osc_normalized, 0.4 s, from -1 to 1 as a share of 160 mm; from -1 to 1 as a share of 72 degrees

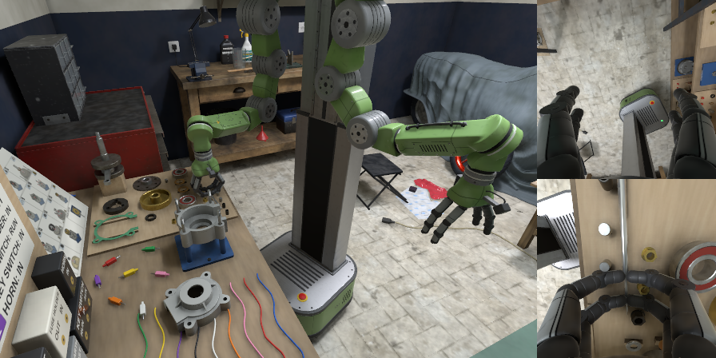R 380 -159 7, 0 1 -100, 97 -24 0, 1, tips 19 -9 130, 18 8 130, -18 7 130, -18 -7 130. L 114 573 127, 0 0 -100, 85 -53 0, 126, tips 18 74 147, 18 -74 147, -18 -74 147, -18 74 147. Base. Camera 864 680 645, -58 -62 -52, -73 69 -1

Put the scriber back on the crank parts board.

[0.000, 0.000, 0.000, 0.000, 0.000, 0.000, 0.91, 0.000, -0.064, 0.028, 0.003, 0.098, 0.061, 0.003, 0.097, 0.058, 0.003, -0.095, 0.059, 0.000, 0.000, 0.000, 0.000, 0.000, 0.000, -1.00, 0.000, 0.000, 0.000, 0.000, 0.000, 0.000, 0.000, 0.000, 0.000, 0.000, 0.000, 0.000, 0.000, 0.000, 0.000]
